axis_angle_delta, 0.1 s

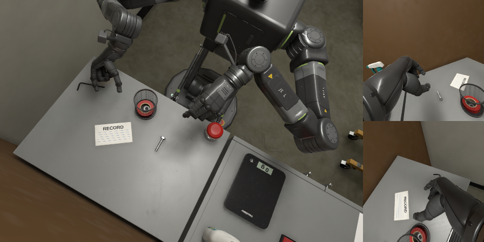R 496 -293 95, 58 50 -65, 26 -86 -43, 53, tips 15 1 125, 15 93 125, 6 43 74, -10 40 66, -21 39 60. L 475 -13 225, 42 -39 -82, -90 -3 -44, 16, tips 15 -25 124, 15 -68 125, 6 -44 74, -10 -40 66, -22 -39 60. Camera 745 8 853, -34 -3 -94, -47 87 14

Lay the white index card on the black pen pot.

right position: 1.5 0.5 0.0; rotation: 0.28 0.55 -0.78 10.4; gripper: 5.3; thumb: 0.0 0.0 0.0; index: 0.0 0.0 0.0; middle: -0.1 0.0 0.0; ring: 0.0 0.0 0.0; little: 0.0 0.0 0.0
left position: -0.2 5.9 1.2; rotation: -0.31 0.47 0.83 5.4; gripper: 1.5; thumb: 0.0 0.1 0.0; index: -0.1 0.0 0.0; middle: 0.0 0.0 0.0; ring: 0.0 0.0 0.0; little: 0.0 0.0 0.0
